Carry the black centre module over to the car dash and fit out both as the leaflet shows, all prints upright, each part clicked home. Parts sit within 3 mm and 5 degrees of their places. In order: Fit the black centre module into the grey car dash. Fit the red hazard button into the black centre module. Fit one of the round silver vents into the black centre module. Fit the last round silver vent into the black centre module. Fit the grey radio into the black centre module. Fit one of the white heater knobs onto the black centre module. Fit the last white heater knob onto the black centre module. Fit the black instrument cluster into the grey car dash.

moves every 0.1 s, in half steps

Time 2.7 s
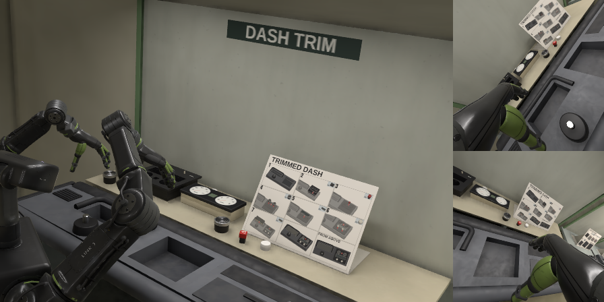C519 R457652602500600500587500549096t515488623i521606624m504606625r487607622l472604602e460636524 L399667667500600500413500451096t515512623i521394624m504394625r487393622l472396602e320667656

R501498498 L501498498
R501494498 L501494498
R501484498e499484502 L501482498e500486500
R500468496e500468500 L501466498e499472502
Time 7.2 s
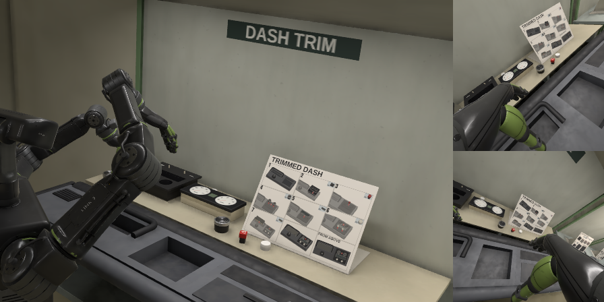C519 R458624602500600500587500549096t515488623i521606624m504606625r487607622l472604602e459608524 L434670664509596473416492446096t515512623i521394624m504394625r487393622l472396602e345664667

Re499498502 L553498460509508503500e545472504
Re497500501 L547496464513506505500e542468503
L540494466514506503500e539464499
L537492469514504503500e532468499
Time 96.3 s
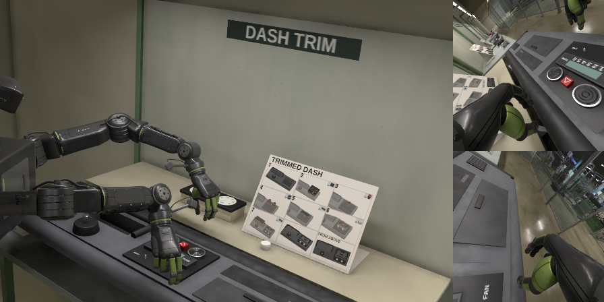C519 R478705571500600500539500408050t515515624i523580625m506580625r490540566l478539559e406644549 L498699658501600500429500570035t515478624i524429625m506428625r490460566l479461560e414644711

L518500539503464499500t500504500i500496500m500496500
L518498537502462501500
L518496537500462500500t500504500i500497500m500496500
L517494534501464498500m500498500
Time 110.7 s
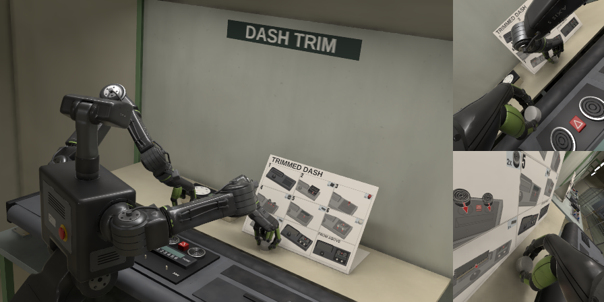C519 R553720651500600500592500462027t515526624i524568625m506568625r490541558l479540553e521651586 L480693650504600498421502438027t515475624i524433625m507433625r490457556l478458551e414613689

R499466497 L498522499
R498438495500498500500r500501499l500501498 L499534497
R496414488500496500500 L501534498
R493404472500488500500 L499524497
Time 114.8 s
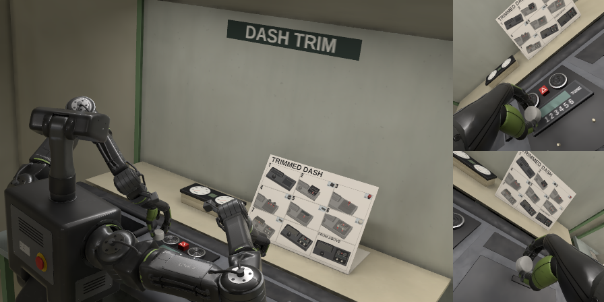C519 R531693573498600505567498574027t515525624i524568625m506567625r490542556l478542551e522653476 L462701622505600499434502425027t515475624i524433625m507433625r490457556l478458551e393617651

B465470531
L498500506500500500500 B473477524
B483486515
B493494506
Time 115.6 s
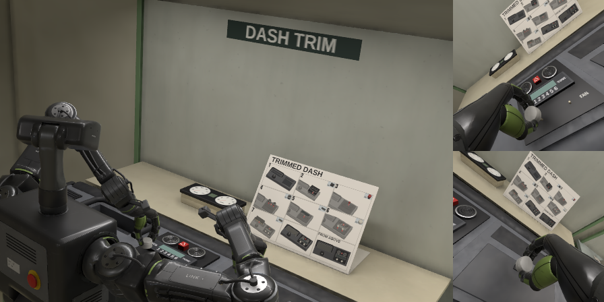C519 R528693567498600504561498579027t515525624i524568625m506567625r490542556l478542551e527653469 L455701611505600499440502420027t515475624i524433625m507433625r490457556l478458551e385617633

hold
hold
hold
hold
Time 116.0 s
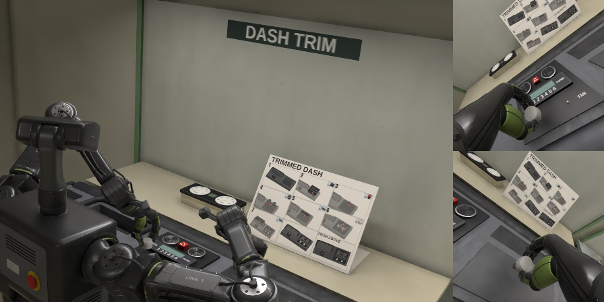C519 R528693566498600505561498579027t515525624i524568625m506567625r490542556l478542551e527653469 L456701610505600499439502420027t515475624i524433625m507433625r490457556l478458551e385617633

R479502509 L486496516
R459508519 L469492531
R434514533 L451490552
R418520544 L438488569e396514517
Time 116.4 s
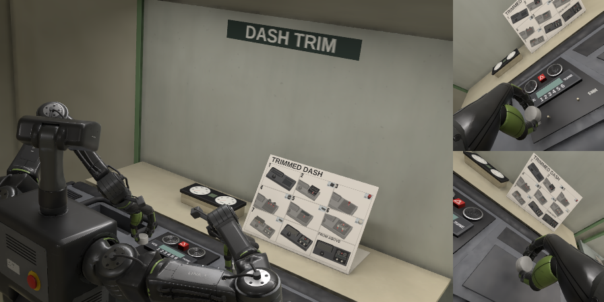C519 R521695570498600504561498579027t515525624i524568625m506567625r490542556l478542551e529650475 L450700616505600499440502420027t515475624i524433625m507433625r490457556l478458551e375619636

R410520548 L433486578e383518510
R409516545 L437484577e379538511
R411516546 L439484578e383556506
R410518548 L439484580t505472490i498515495m499513495e387566499
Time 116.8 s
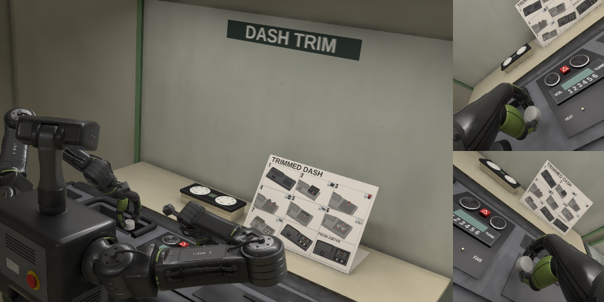C519 R501700581498600504561498579027t516525624i524568625m506567625r490542556l478542551e533643497 L436697634505600499439502421027t515475624i524433625m507433625r490457556l478458551e349627638

R408518547 L436484576e395568491
R411518546 L434486574
R414520543e467484624 L437484573
R421520541t502529490m500486494 L443482568e438552477
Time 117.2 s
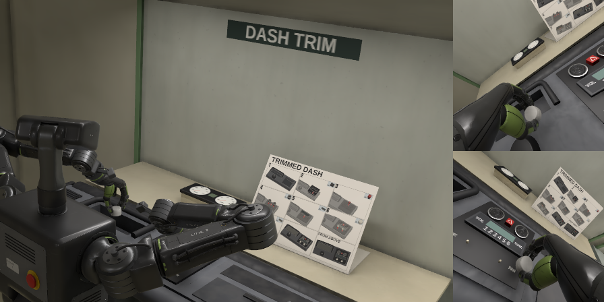C519 R482704591498600504561498579027t516525624i524568625m506567625r490542556l478542551e528638525 L423694651505600499440502420026t517475624i524433625m506433625r490457556l478458551e328640634

R439516533 L455486554
R459510523 L469492538t502472490m500512495
R481504510 L487494517
L497496501
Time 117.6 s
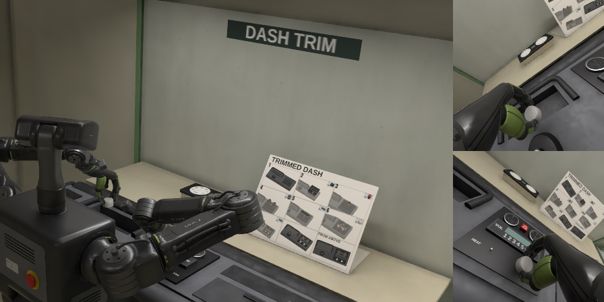C519 R472707597498600504561498579027t515525624i524568625m507567625r490542556l478542551e522638539 L415693660505600499439502420026t516474624i524433625m506433625r490457556l478458551e321646632

R501498496
hold
L501498498
hold
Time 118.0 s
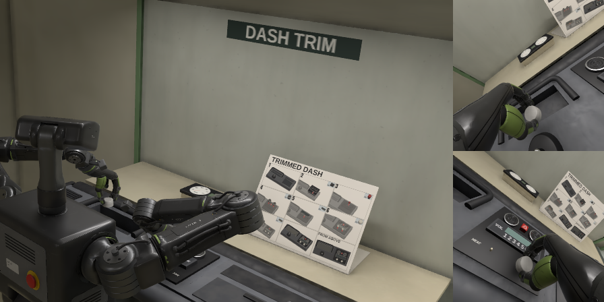C519 R472707597498600504561498579027t515525624i524568625m507567625r490542556l478542551e522638539 L415692660505600499439502420026t516474624i524433625m506433625r490457556l478458551e321647631

hold
Lt501472491
hold
hold
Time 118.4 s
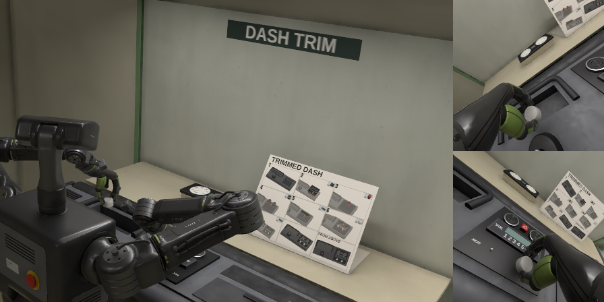C519 R472707597498600504561498579027t515525624i524568625m507567625r490542556l478542551e522638539 L415693660505600499440502420026t515475624i524433625m506433625r490457556l478458551e321647632

hold
R503500497499500497500
R506500496498500495500
R507500494496500494500
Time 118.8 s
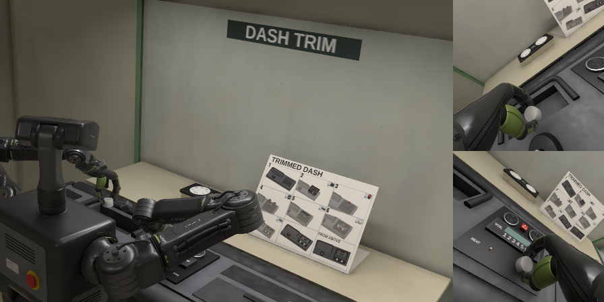C519 R472707597500600503561497579027t515525624i524568625m507567625r490542556l478542551e522638540 L415693660505600499439502420026t515475624i524433625m506433625r490457556l478458551e321647632

R507498494
R504498495499500497500
hold
hold
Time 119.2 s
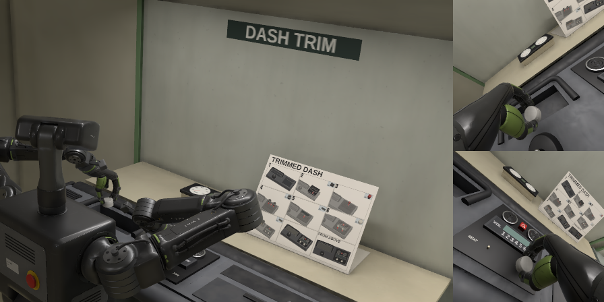C519 R473707596502600502561497579027t515525624i524568625m507567625r490542556l478542551e522637540 L415693660505600499439502420026t515475624i524433625m506433625r490457556l478458551e321647632

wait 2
R499500497
R499504497 Lt504472490
R499508497
R500508496
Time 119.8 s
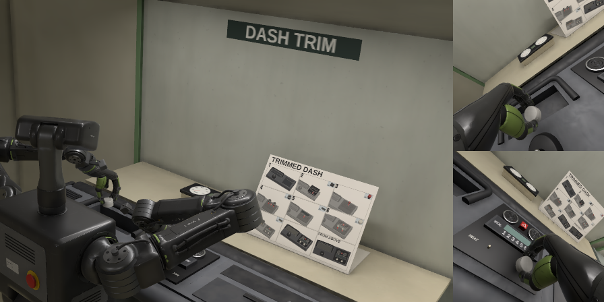C519 R473709596502600502561497579027t515525624i524568625m507567625r490542556l478542551e521638540 L415693660505600499439502420026t515475624i524433625m506433625r490457556l478458551e321647632

R501506496
R501506496
R499506497
R499506497
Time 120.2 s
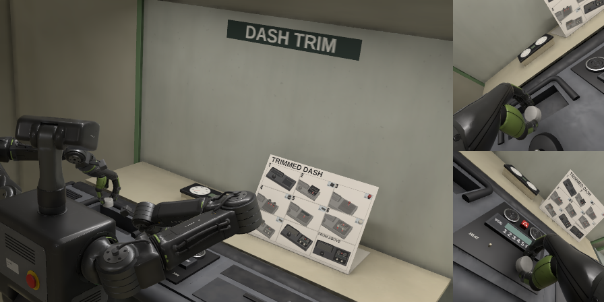C519 R473710596502600502561497579027t515525624i524568625m507567625r490542556l478542551e522639541 L415693660505600499439502420026t515475624i524433625m506433625r490457556l478458551e321647632

R501506498
R501506498
R501506498
R501506496
